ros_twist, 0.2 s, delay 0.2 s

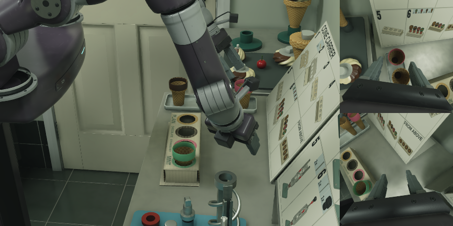R 542 -103 144, 27 50 -82, 88 -48 0, 52. L 530 320 119, 57 -22 -79, -37 -93 0, 70. Base. Camera 491 -1043 777, -10 85 -51, 99 10 -3

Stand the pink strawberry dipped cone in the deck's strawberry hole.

right_twist: {linear: {x: 0.002, y: 0.001, z: -0.001}, angular: {x: 0.00, y: 0.00, z: 0.00}}
right_gripper: {position: 0.052}
left_twist: {linear: {x: 0.053, y: -0.019, z: -0.078}, angular: {x: 0.00, y: 0.00, z: 0.00}}
left_gripper: {position: 0.070}
cmd_vel: {linear: {x: 0.000, y: 0.000}, angular: {z: 0.00}}
